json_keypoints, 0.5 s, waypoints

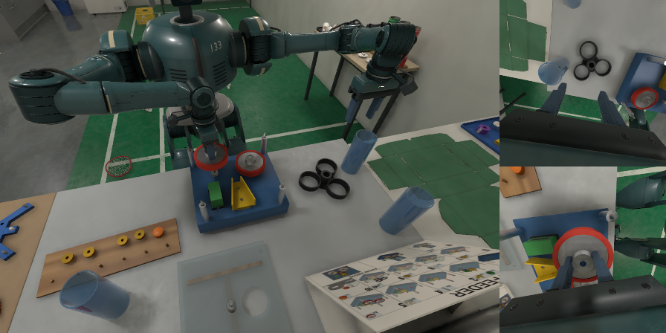R 309 -28 179, 0 0 -100, -100 -5 0, 35. L 417 412 292, 0 0 -100, -7 -100 0, 60. Base. Camera 826 -76 693, -62 22 -76, 32 95 1
{"right": {"points": [308.6, -28.1, 299.5, 336.8, -26.8, 179.6, 281.4, -29.7, 179.4]}, "left": {"points": [416.7, 412.1, 412.3, 413.9, 372.1, 292.3, 419.6, 451.6, 292.2]}, "base": [0.0, 0.0, 0.000]}

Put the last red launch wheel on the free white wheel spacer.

{"right": {"points": [310.0, -27.8, 291.8, 320.3, -27.3, 171.9, 300.4, -28.3, 171.8]}, "left": {"points": [416.7, 411.8, 412.1, 413.8, 371.8, 292.1, 419.5, 451.4, 292.0]}}
